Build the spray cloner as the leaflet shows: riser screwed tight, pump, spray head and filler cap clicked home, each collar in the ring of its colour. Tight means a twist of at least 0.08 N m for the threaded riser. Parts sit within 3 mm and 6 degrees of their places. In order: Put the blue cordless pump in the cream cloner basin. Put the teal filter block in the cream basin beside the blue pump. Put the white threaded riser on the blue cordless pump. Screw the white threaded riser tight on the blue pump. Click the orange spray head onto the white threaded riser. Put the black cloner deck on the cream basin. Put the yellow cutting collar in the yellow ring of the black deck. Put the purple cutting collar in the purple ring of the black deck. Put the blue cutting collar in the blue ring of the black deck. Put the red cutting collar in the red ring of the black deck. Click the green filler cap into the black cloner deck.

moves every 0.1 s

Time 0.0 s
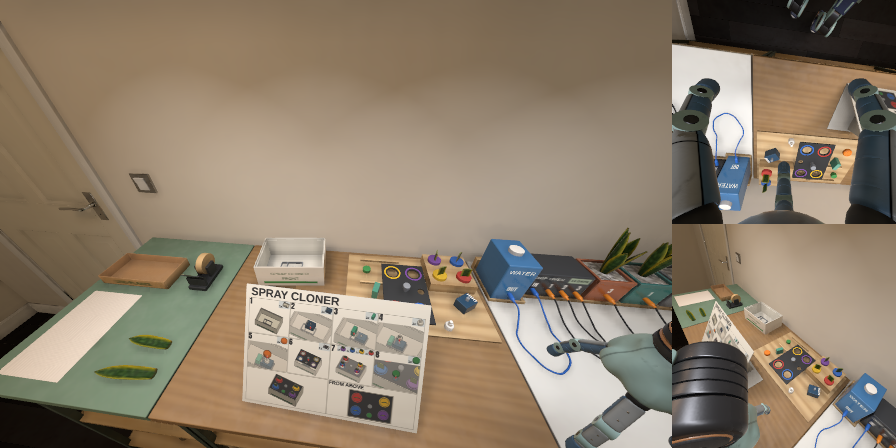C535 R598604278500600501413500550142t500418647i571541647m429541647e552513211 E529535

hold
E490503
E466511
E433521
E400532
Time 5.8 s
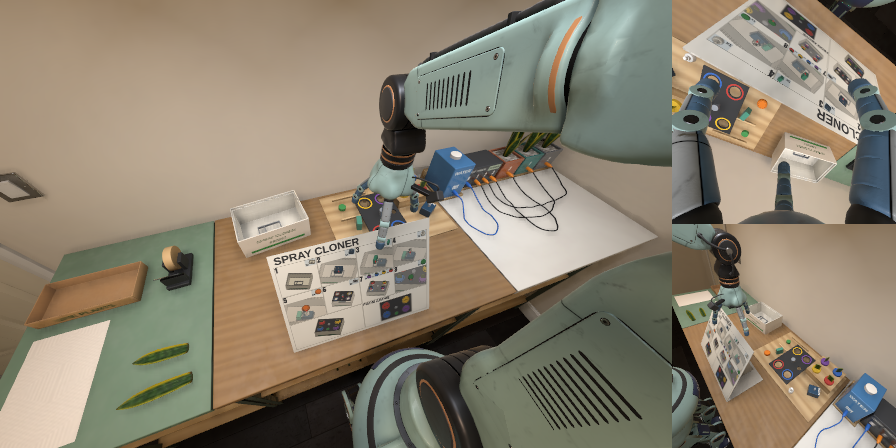C550 R529599338500600501405500470142t500419647i570541647m430541647e547506258 E482550

R518496519500499500500t500512500i490494500m510494500
R529496532t500511500i490495500m510495500
R537497542500498500500t500508499i491495499m509495499
R543498548500497500500t500506500i491495500m509495500
R546498549500497499500t500505500i491494500m509494500
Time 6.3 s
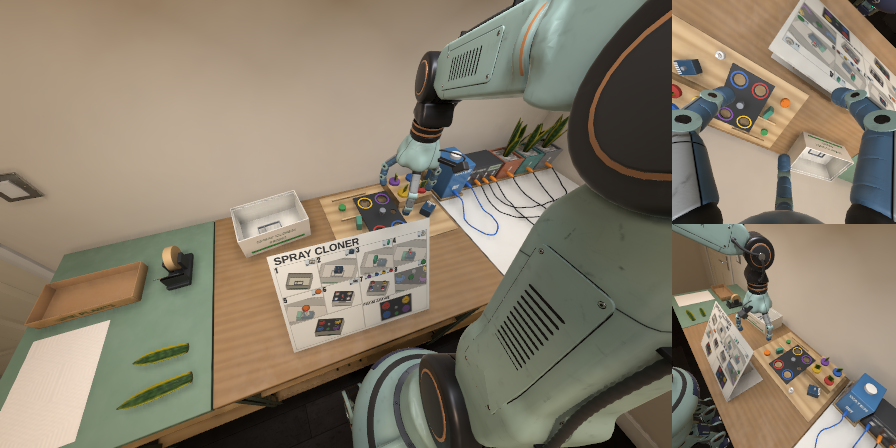C550 R548597358499600500406499466111t500435647i554531647m446531647e547508273 E482550

R544499548501497499500t500506500i490494500m510494500
R544500548501497499500t500507500i490494500m510494500
R545501550501496499500t500508500i490494500m510494500
R546501551501496499500t500508500i490494500m510494500
R545501550501496499500t500508500i490494500m510494500
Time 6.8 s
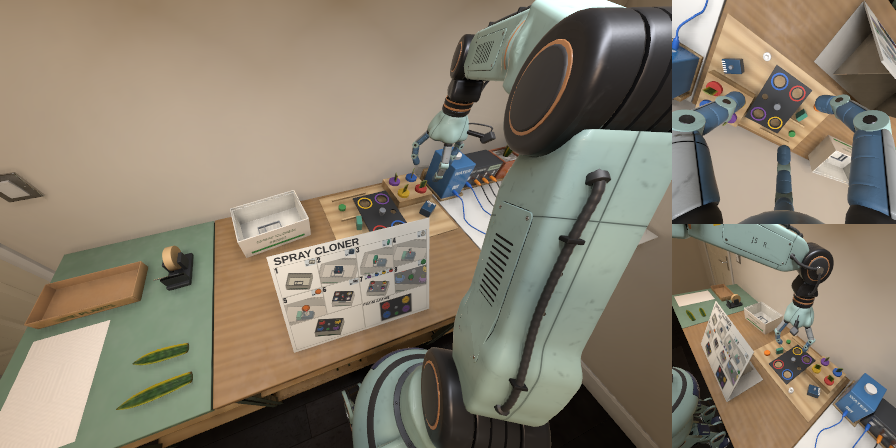C550 R572596384499600500408499460080t500446647i539522647m461522647e554518298 E482550

R544503548501496500500t500508500i489494500m511494500
R542514546501496500500t500508500i489494500m511494500
R538528543501496499500t500512500i491495500m509495500
R529544536501496499500t500512500i495497500m505497500
R520555526501497499500t500512500i497498500m503498500
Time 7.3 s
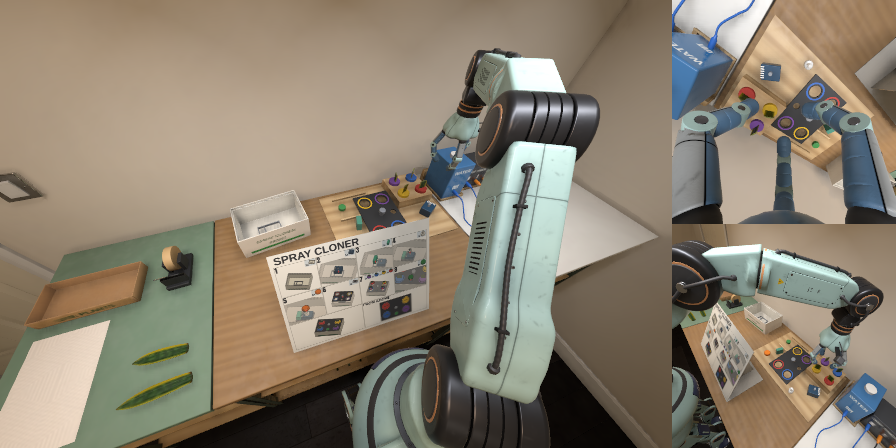C550 R592611406499600500412499453050t500462647i526515647m474515647e566540322 E482550

R513561519501497499500t500502500i496498499m504498499
R508563514501497500500t500510497i486492494m514492494
R506565509501497500500t500503499i497498499m503498499
R505562504501497499500t500511497i491495496m509495496
R502550501t500501502i507504503m493504503
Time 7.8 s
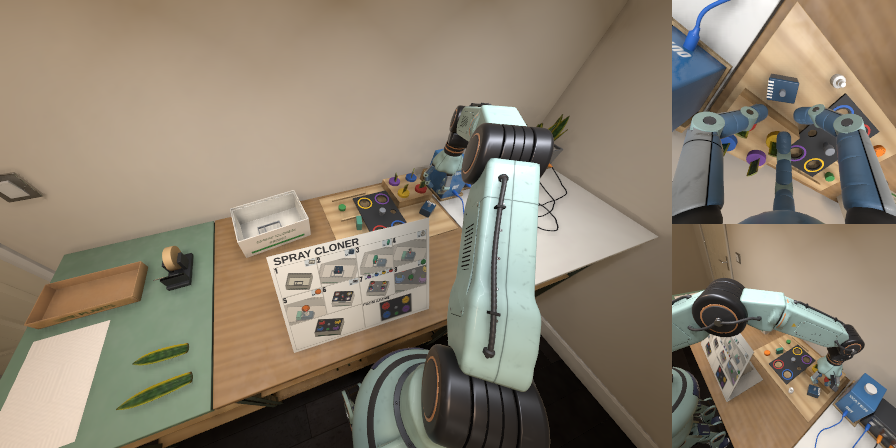C550 R596644411499600500414499448027t500473645i517510643m483510643e571556332 E482550

R500536501t500500502
R500518501501500500500
R500506500t500499500
hold
hold
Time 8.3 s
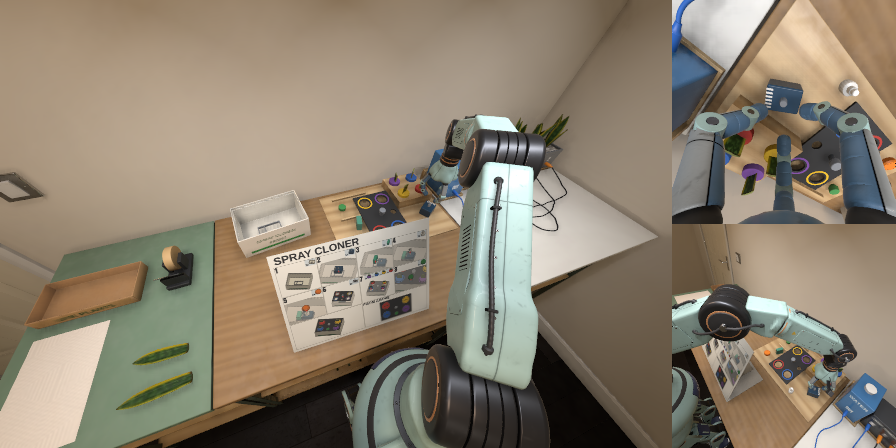C550 R596651412499600501414500448041t500471647i524514647m476514647e571559334 E482550

R500505500t500501500i499500500m501500500
R500512500t500505499i494497498m506496498
R501520500t500503500i498499500m502499500
R501525499t500505499i493496498m507496498
R501523499t500499501i501501501m499501501
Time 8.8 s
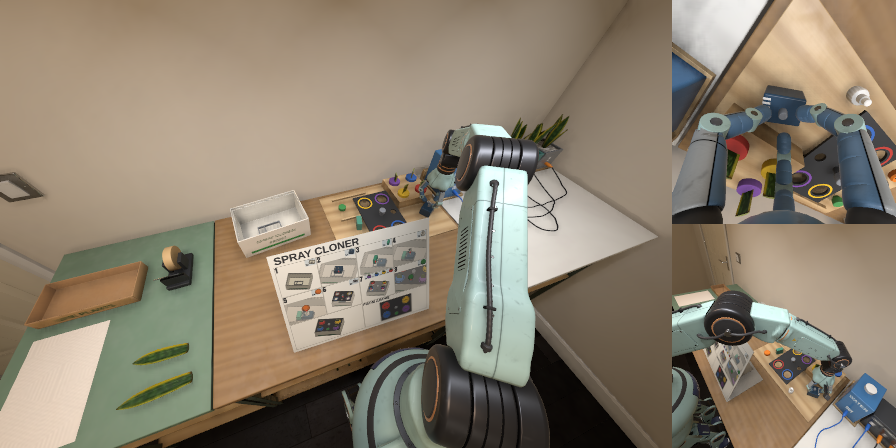C550 R597660411499600500414500448030t500476646i519511645m481511646e572563335 E482550

R500515500i502501501
R500507500
hold
hold
R500500501t500507500i495497500m505497500
R500501502t500513500i489494500m510494500
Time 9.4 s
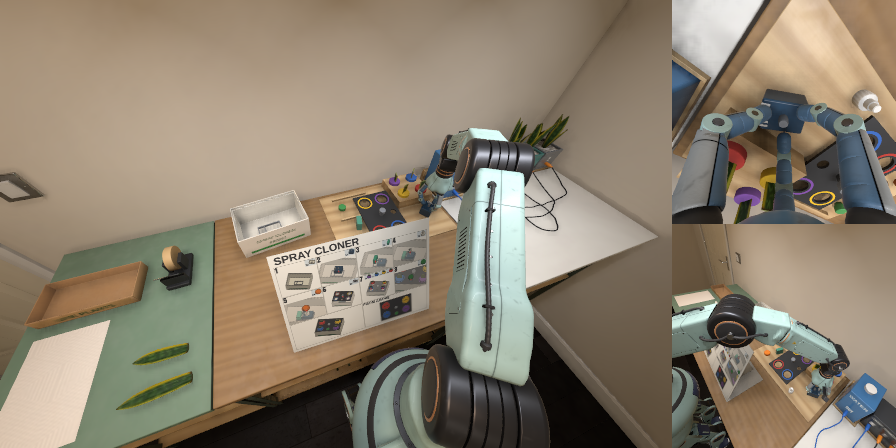C550 R597663412499600501414500448029t500478647i520512647m480511647e572565336 E482550

Rt500513500i489494500m511494500
Rt500506497i494496497m506496497
Rt500515492i481489489m519489489
Rt500523487i473484480m527484480
Rt500524486i472484478m528484478
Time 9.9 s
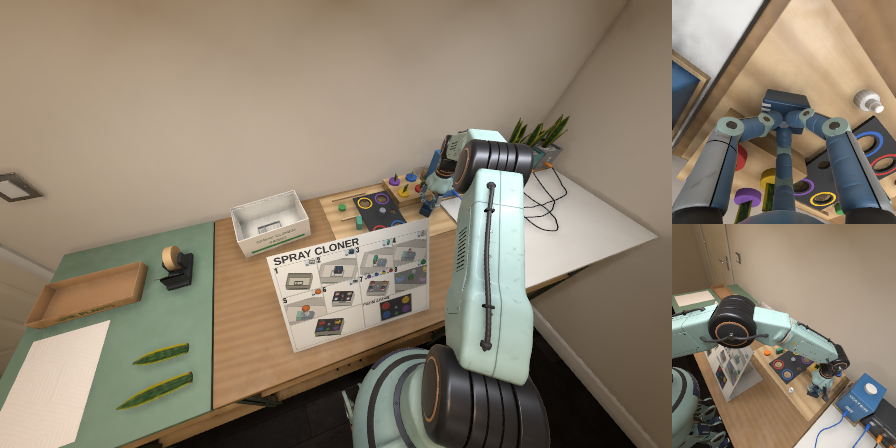C550 R597663412499600500414500448005t500490645i509505644m490506645e572565336 E482550

R500497500m528484478
R500486501500501500500i473484479
R499473501500504500500t500521487i474485480m527484479
R493458499500511500500
R485447497500518500500t500520488i475486481m525485481
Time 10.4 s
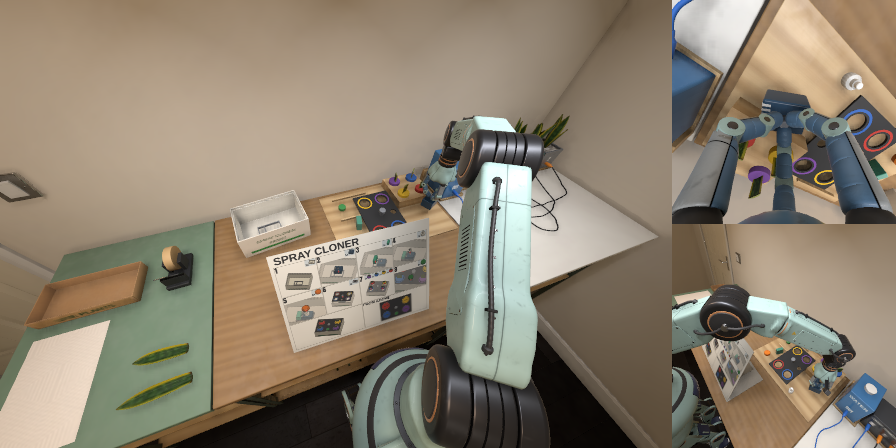C550 R594649412500600501409500459005t500490645i509505645m490506645e571559334 E482550

R471448495500523500500
R458455493499528500500i476486482
R447471492499531500500t500519489m525486482
R439483491499534500500i477487483m524486482
R438493490499536501500
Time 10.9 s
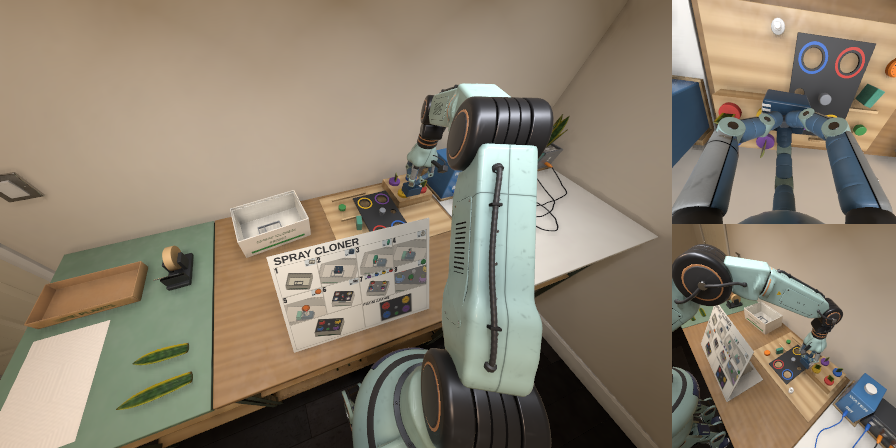C550 R568632408501600501401501514005t500490645i509505645m490506645e558543327 E482550

R437497490500538501500i477487484
R435498490500541501500t500518489i478488484m523486483
R435498490500542501500
R435500491500543500500i478488485m523487484
R438501492499543500500t500517490m522487484
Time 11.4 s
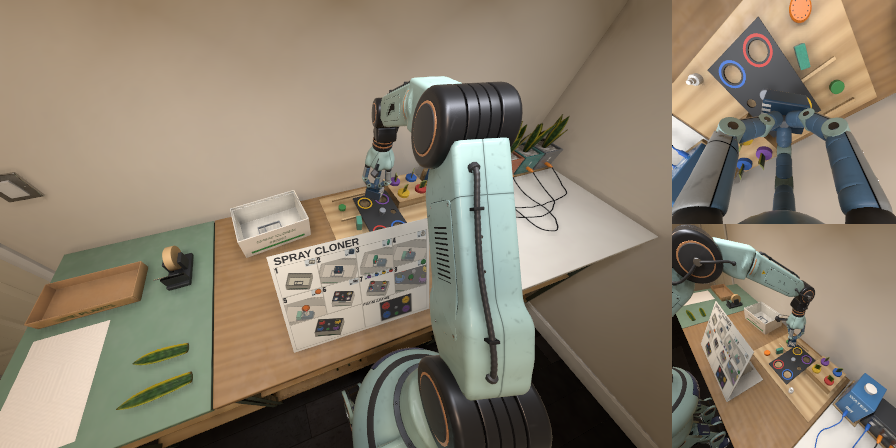C550 R532632403502600501440500580006t500490645i509506645m490506645e542537322 E482550

R438501492500544501500i479488485
R436501491500545501500
R436500491500545501500
R436500491500544501500
R436500491500543501500
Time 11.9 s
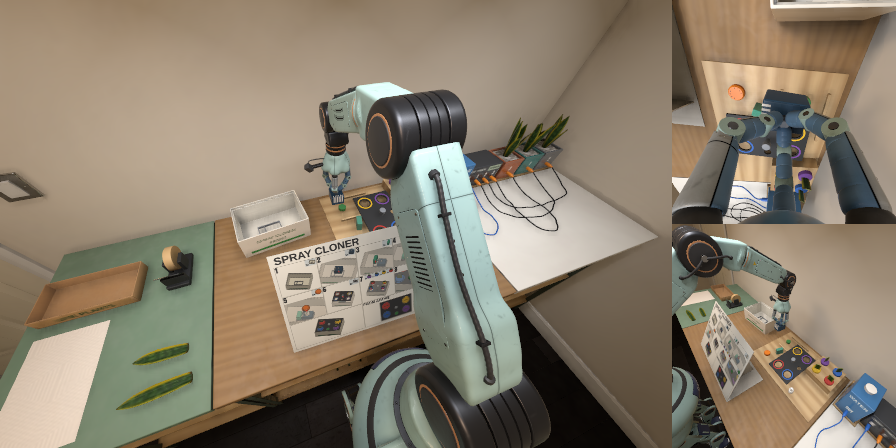C550 R497632398501600500518500598006t500490645i509505645m490506645e526540321 E482550

R437500491500542501500
R435500491500542501500i479489486m522487485
R436501490500540500500
R436503490501538500500
R438506491501535501500
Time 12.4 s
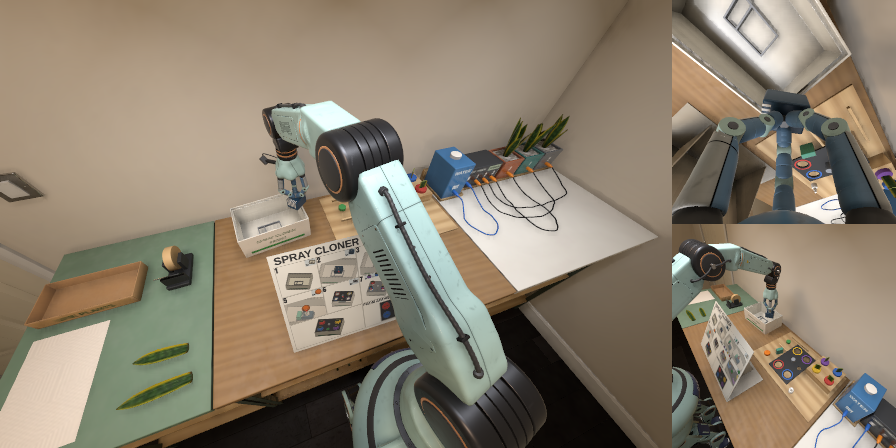C550 R462633393501600500581499559006t500490645i509506645m490506645e509550321 E482550

R441516492500533501500
R446529493500530501500
R459542494500526501500t500516491m521487485
R473549496500522500500i480490487
R487544498501515500500
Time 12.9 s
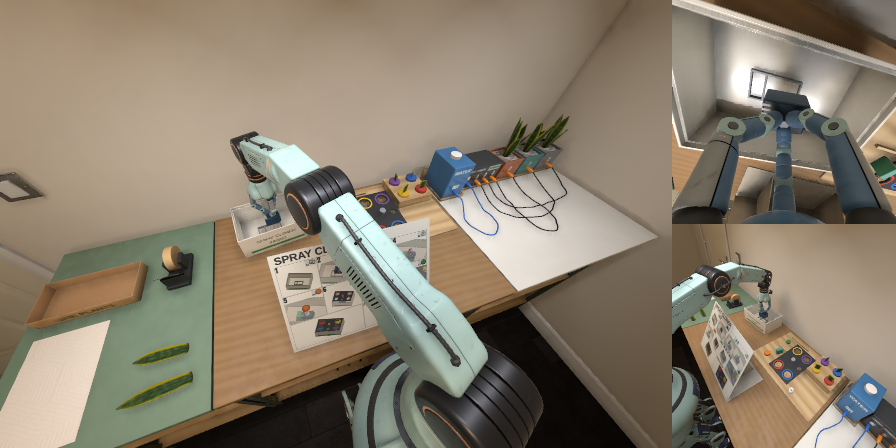C550 R440653390501600499599499514006t500490645i509506645m490506645e494572323 E482550

R495532500501508501500m521488485
R500516500
hold
Rt500515491
R500500500
hold
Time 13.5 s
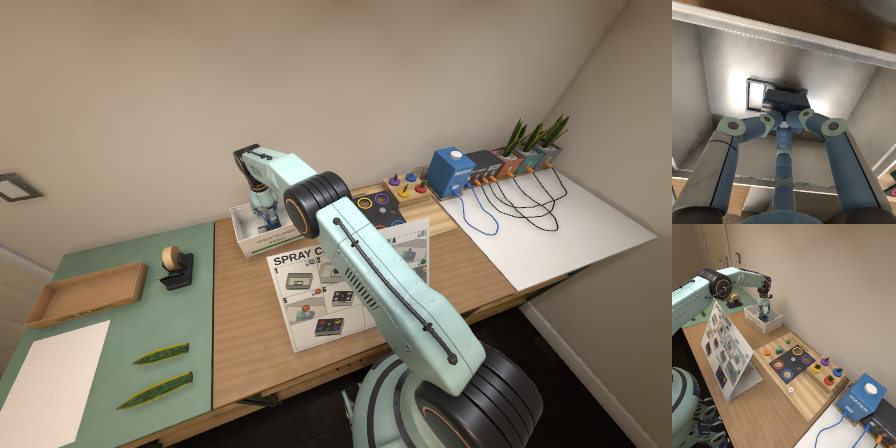C550 R439659390500600499600500510006t500490645i509506645m490506645e493576324 E482550

R499503500
R498505500501499500500
R499506500
R500505499
R501504500
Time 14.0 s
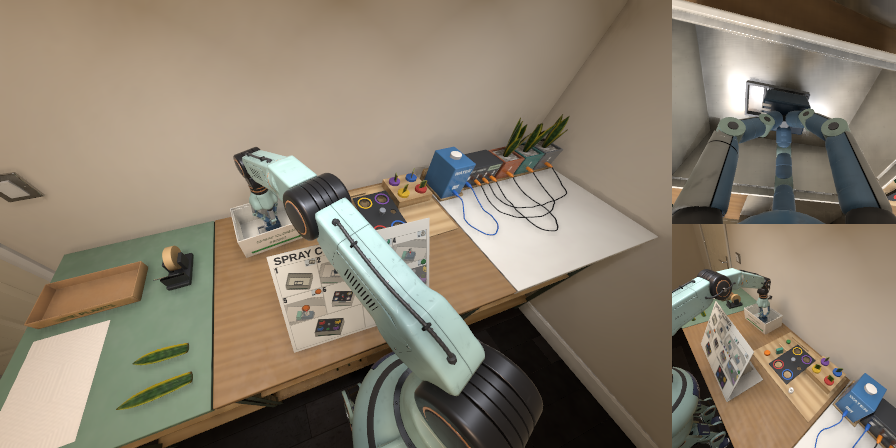C550 R439661390500600500599500510006t500490645i509506645m490506645e492576324 E482550

R500503500
R500503500
R500503500
R501503500
hold
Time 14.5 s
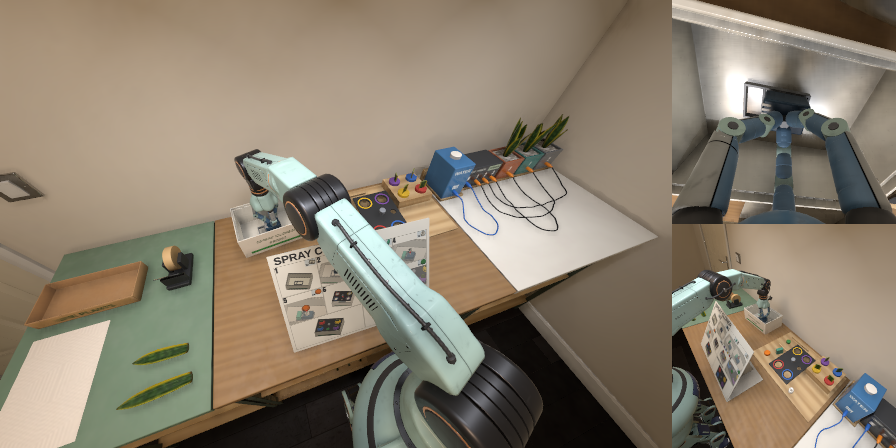C550 R439663390500600500599500510006t500490645i509506645m490506645e492577324 E482550

hold
Rt500512494i485492491m517491490
Rt500504498i495497497m506497497
R500500500t500499500i501501500m499500500
R500498500t500497500i503502500m497502500
R501488500t500495500i504502500m496502500
R505476500t500487500i511507500m489507500
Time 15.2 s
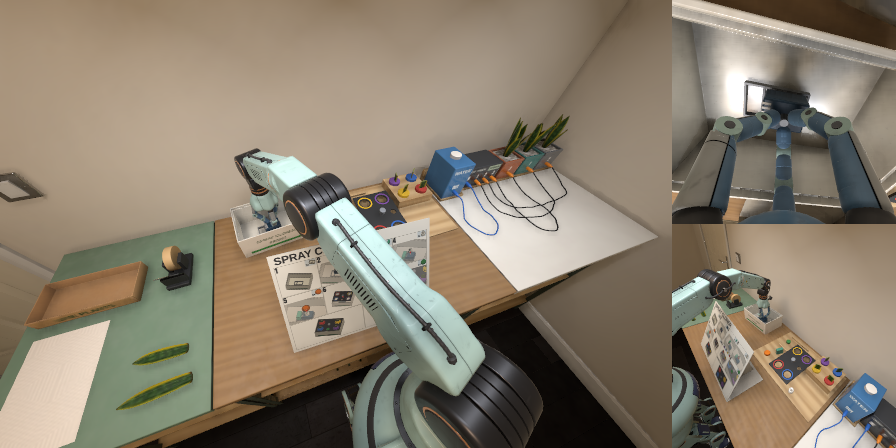C550 R439661390500600500599500510013t500486646i512507645m487507646e493576323 E482550

R518465499500500501500i510506501m491506501
R533459500500501503500i507504501
R550467501499501504500
R561480503499500504500
R564491504499501504500m499500500
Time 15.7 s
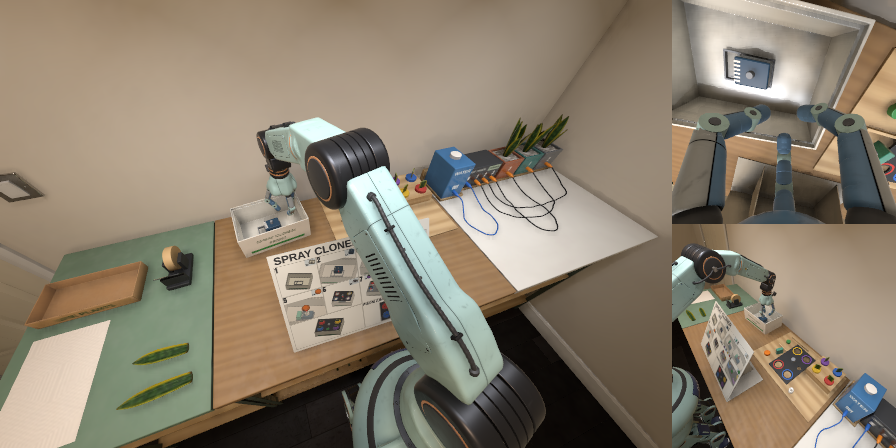C550 R459645390495600500599505510034t500474646i522513646m478513647e507551321 E482550

R565496503499501505500
R565499502498501505500i501500500
R567500502499501504500
R567501502499500504500
R566503501499500504500
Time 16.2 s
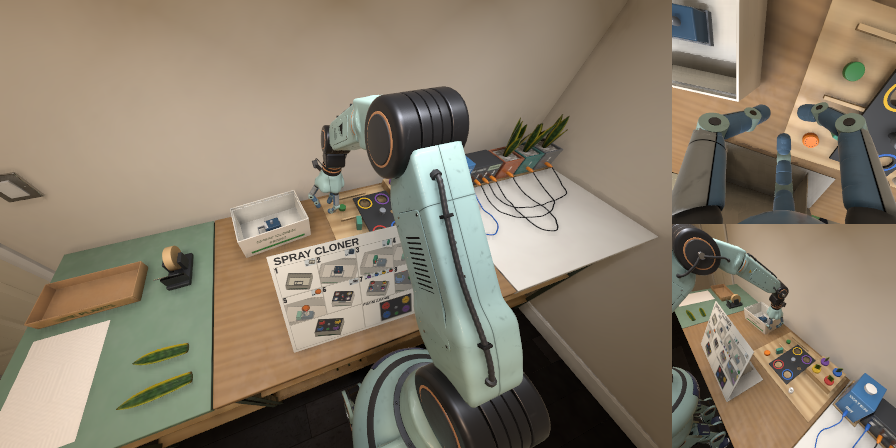C550 R496644391485599499599515508035t500474646i522513646m478513647e528538320 E482550

R564508503499501504500
R559514504499501503500
R541519503
R521520501500500501500t500500501
R508513500
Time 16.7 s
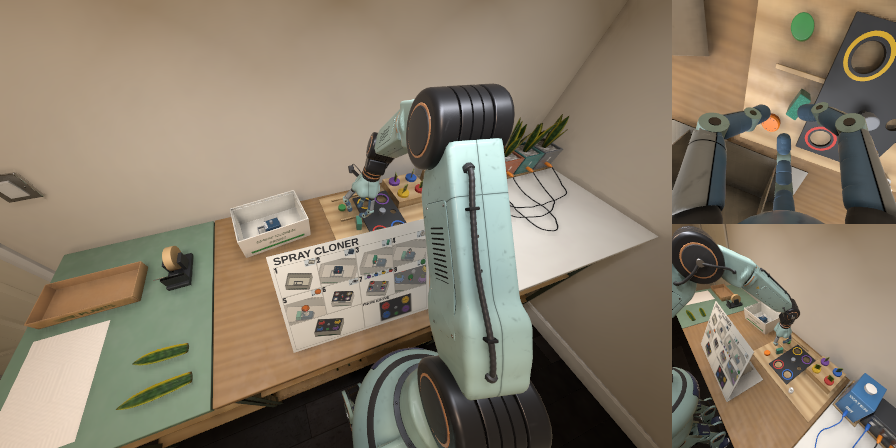C550 R521651393479598498598521507035t500474646i522513646m478513647e540539323 E482550

R502504500
hold
hold
R500506501t500494500i505503500m495503500
R500513501500499500500t500482500i515509500m485509500
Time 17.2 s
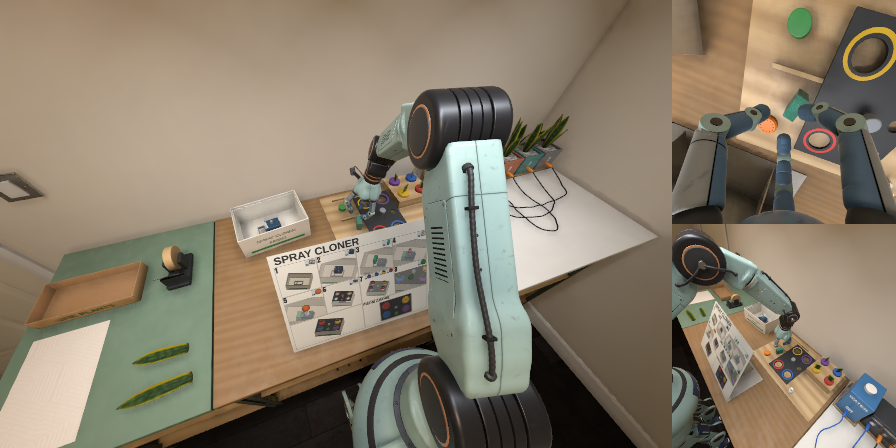C550 R522653393479598498598521507038t500473647i523513646m477513647e541540324 E482550

R500522502500498500500m485509500
R499528502i510506500
R499525501
R499517500500500500500
R500508499
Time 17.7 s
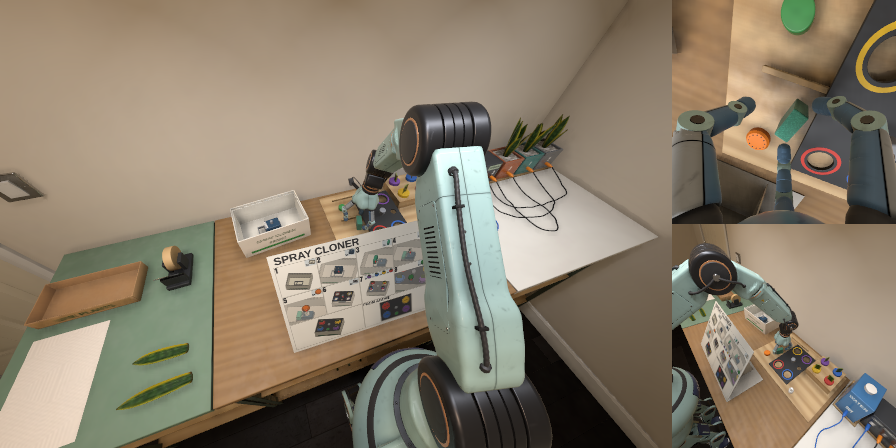C550 R521665393479598497597521509071t500456647i537522646m462522647e540546329 E482550

hold
hold
hold
Rt500512500i490494500m510494500
R500501500
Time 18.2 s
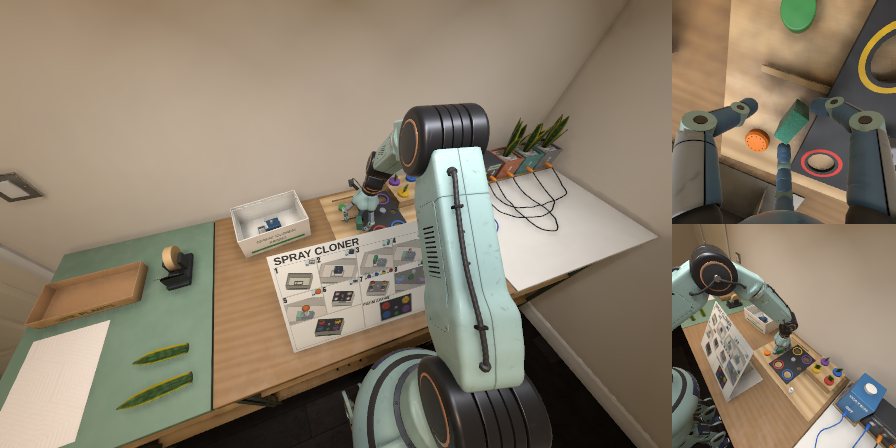C550 R521666393479598497597521509060t500463647i533519647m466519647e540547329 E482550

Rt500513500i490494500m511494500
R500499501t500513500i490494500m511494500
Rt500513500i500501500m500500499
Rt500513499i501502499m499501499
Rt500511499i497500499m503500499
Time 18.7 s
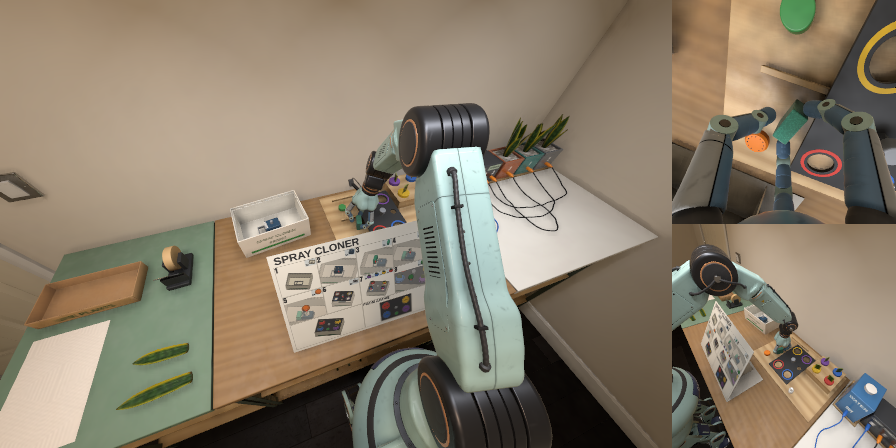C550 R521666393480598497597521509040t500483647i529516647m470516647e540547329 E482550

Rt500501498i491496498m509496498
Rt500502497i485492496m515492496
R500498500t500506495i480490493m520490493
R500489500i480491492m520491492
R498477500500499499500
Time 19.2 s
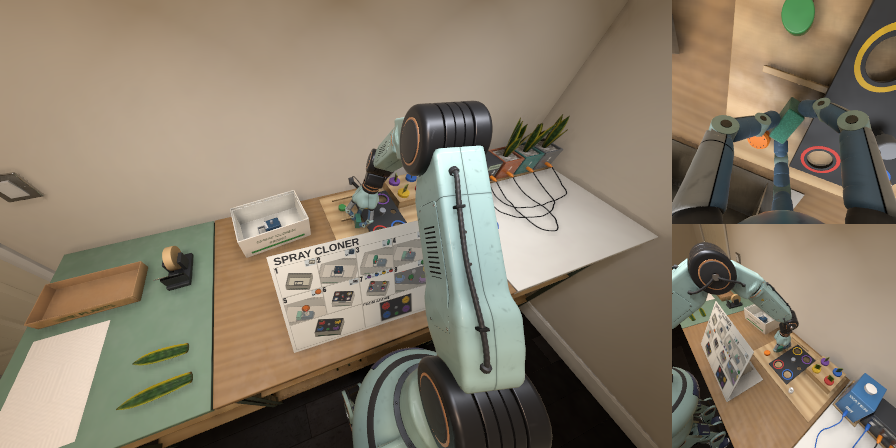C550 R521662393480598497597520509032t500487643i527511646m473511646e540546328 E482550

R491462499500498499500t500504498i480494493
R481451498500497499500m520494493
R466454497500496499500i480495493
R452464495500495499500
R443480494499494499500
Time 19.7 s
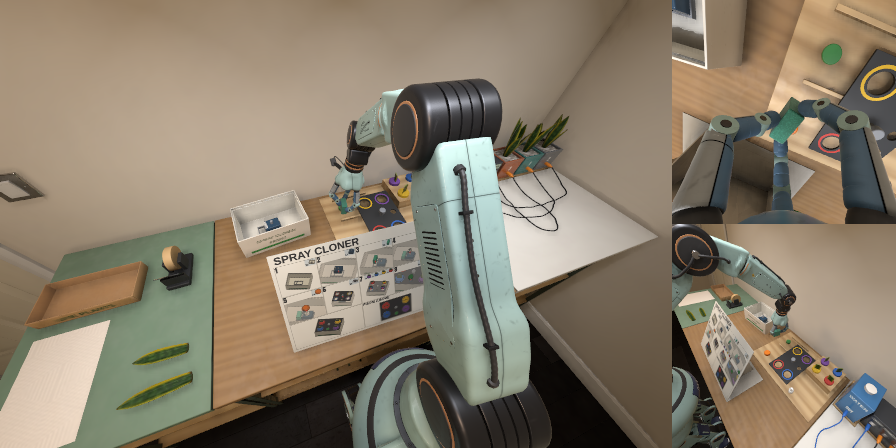C550 R504640392482598497597518516032t500487643i527510646m473511646e534536320 E482550

R439491494500494499500
R438498495500494499500
R436499496500494499500m520495493
R437501495500494499500
R435501494501493499500
